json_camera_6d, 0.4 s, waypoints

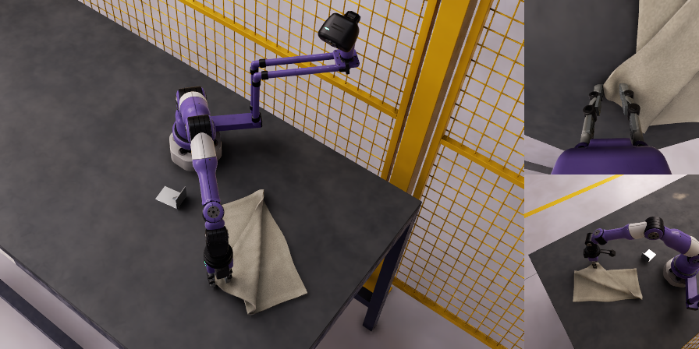R -105 261 1696, -1 59 80, 95 -23 19, 26. Camera 1537, 2 -60 -80
{"arm": {"position": [-0.105, 0.261, 1.696], "rotation": [-0.300, -0.770, 0.564, 0.954, -0.233, 0.189], "gripper": 0.026}}

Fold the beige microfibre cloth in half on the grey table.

{"arm": {"position": [-0.095, 0.259, 1.699], "rotation": [-0.299, -0.773, 0.560, 0.954, -0.230, 0.192], "gripper": 0.011}}
